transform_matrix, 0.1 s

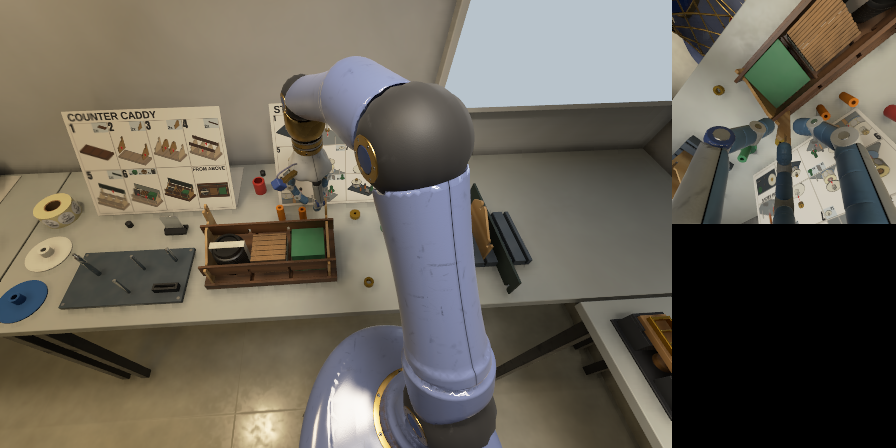R 494 174 202, -4 -2 -100, 95 32 -4, 25, tips 0 -21 147, 18 10 146, -17 10 147. Base. Camera 14 147 742, 60 -3 -80, -5 -100 0
matrix: -0.320 0.947 -0.038 0.494 0.947 0.320 -0.016 0.174 -0.003 -0.041 -0.999 0.202; gripper: 0.025; thumb: 0.000 -0.021 0.147; index: 0.018 0.010 0.146; middle: -0.017 0.010 0.147
base: 0.000 0.000 0.000

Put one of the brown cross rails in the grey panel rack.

matrix: -0.194 0.980 -0.039 0.494 0.981 0.194 -0.002 0.225 0.005 -0.039 -0.999 0.192; thumb: 0.000 -0.020 0.147; index: 0.017 0.010 0.147
